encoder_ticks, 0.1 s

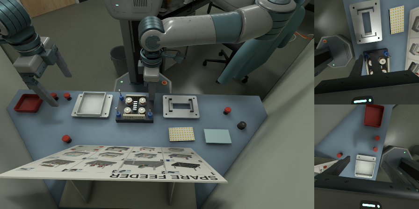R joints 107 45 -107 114 -81 80 -23, 554 -225 128, 0 1 -100, -100 1 0, 128. L joints 90 32 -93 115 -92 87 -6, 527 106 73, 0 0 -100, 100 0 0, 28. Torso joints 638. Base. Camera 921 121 578, -56 1 -83, -1 100 2
3264,2556,828,3341,1124,2959,1785,128,3073,2410,987,3362,1004,3036,1978,28,638,0,0,2048

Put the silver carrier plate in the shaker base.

3265,2555,829,3340,1125,2961,1785,128,3106,2479,991,3369,1039,3047,1915,28,637,0,0,2048
